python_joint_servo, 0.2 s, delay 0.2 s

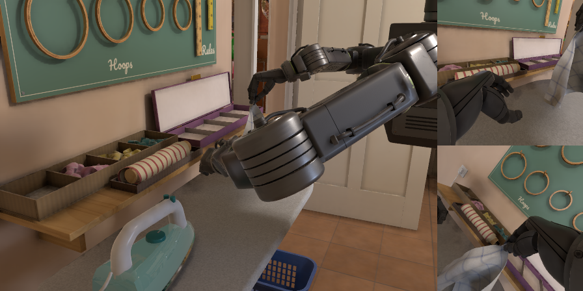R joints 77 53 -81 135 28 -64 69, 495 -82 1156, 39 17 -90, 83 35 43, 0, tips 12 38 104, 15 43 106, 2 39 105, -11 39 102, -23 40 91. L joints 55 65 -85 117 13 -14 103, 482 118 1014, 8 -71 -70, -97 11 -22, 39, tips 12 -14 104, 18 -65 105, 3 -65 106, -11 -65 102, -23 -67 92. Torso joints 834. Base. Camera 37 911 1366, 48 -82 -30, -87 -50 0
right.servo_j([1.348, 0.934, -1.409, 2.353, 0.483, -1.113, 1.208])
right.gripper.move(0.000)
right.move_thumb(0.012, 0.038, 0.104)
right.move_index(0.015, 0.043, 0.106)
right.move_middle(0.002, 0.039, 0.105)
right.move_ring(-0.011, 0.039, 0.102)
right.move_little(-0.023, 0.040, 0.091)
left.servo_j([0.956, 1.126, -1.489, 2.046, 0.220, -0.243, 1.804])
left.gripper.move(0.039)
left.move_thumb(0.012, -0.014, 0.104)
left.move_index(0.018, -0.065, 0.105)
left.move_middle(0.003, -0.065, 0.106)
left.move_ring(-0.011, -0.065, 0.102)
left.move_little(-0.023, -0.067, 0.092)
torso.move(0.834)
base.move(0.000, 0.000, 0.000)

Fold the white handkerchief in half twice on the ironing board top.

right.servo_j([1.407, 0.898, -1.358, 2.305, 0.557, -1.088, 1.163])
right.move_thumb(0.015, 0.060, 0.093)
right.move_index(0.016, 0.029, 0.100)
right.move_middle(0.004, 0.032, 0.102)
right.move_ring(-0.011, 0.040, 0.102)
left.servo_j([0.839, 1.067, -1.358, 2.008, 0.193, -0.205, 1.904])
left.gripper.move(0.040)
left.move_thumb(0.012, -0.013, 0.104)
left.move_index(0.018, -0.066, 0.105)
left.move_ring(-0.011, -0.066, 0.102)
